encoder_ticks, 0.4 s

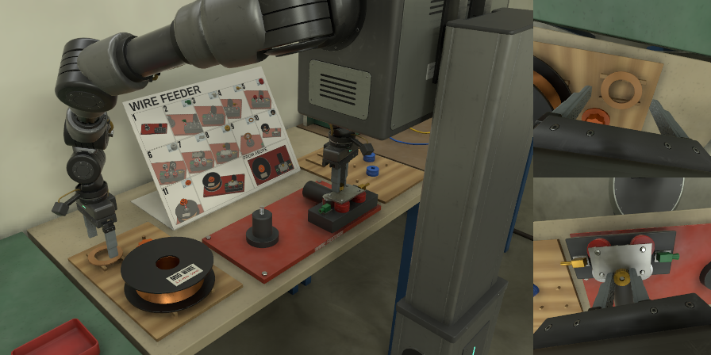R joints 60 29 -107 116 -72 -38 165, 317 -192 97, 0 0 -100, -18 98 0, 26. L joints 72 26 -127 53 -44 11 -145, 573 373 58, 0 0 -100, 100 -3 0, 102. Torso joints 939. Base. Camera -414 755 731, 65 -61 -46, -69 -73 -1
2728,2377,830,3367,1226,1620,3926,26,2872,2347,598,2649,1552,2178,398,102,939,0,0,2048

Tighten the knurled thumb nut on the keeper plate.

2736,2373,812,3365,1242,1622,3790,41,2871,2346,598,2647,1553,2179,398,102,940,0,0,2048
